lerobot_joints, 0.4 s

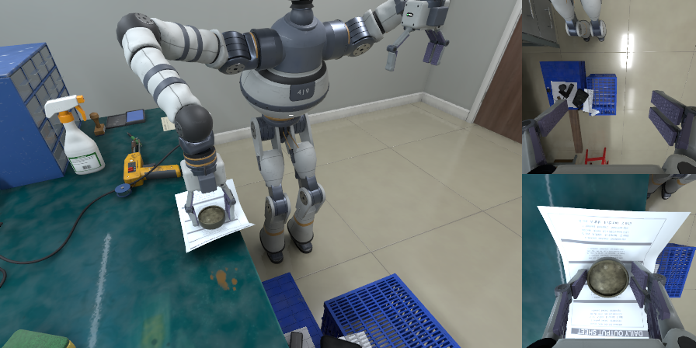R joints 152 58 24 96 -69 -61 21, 415 -399 18, 2 0 -100, 0 100 0, 70. L joints 160 41 71 107 -51 -95 61, 342 167 259, 0 0 -100, 0 100 0, 120. Torso joints 394. Camera 909 -444 480, -76 26 -59, 35 94 -4
{"right_j1.pos": 152.2, "right_j2.pos": 57.7, "right_j3.pos": 24.4, "right_j4.pos": 96.1, "right_j5.pos": -69.4, "right_j6.pos": -61.0, "right_j7.pos": 20.9, "right_grip.pos": 59, "left_j1.pos": 159.7, "left_j2.pos": 40.9, "left_j3.pos": 71.0, "left_j4.pos": 107.2, "left_j5.pos": -50.8, "left_j6.pos": -94.7, "left_j7.pos": 61.5, "left_grip.pos": 100, "t1.pos": 393.8}

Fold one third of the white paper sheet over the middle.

{"right_j1.pos": 151.7, "right_j2.pos": 60.7, "right_j3.pos": 24.6, "right_j4.pos": 93.9, "right_j5.pos": -70.6, "right_j6.pos": -62.0, "right_j7.pos": 20.8, "right_grip.pos": 59, "left_j1.pos": 159.6, "left_j2.pos": 40.7, "left_j3.pos": 71.0, "left_j4.pos": 107.2, "left_j5.pos": -50.8, "left_j6.pos": -94.7, "left_j7.pos": 61.5, "left_grip.pos": 100, "t1.pos": 394.0}
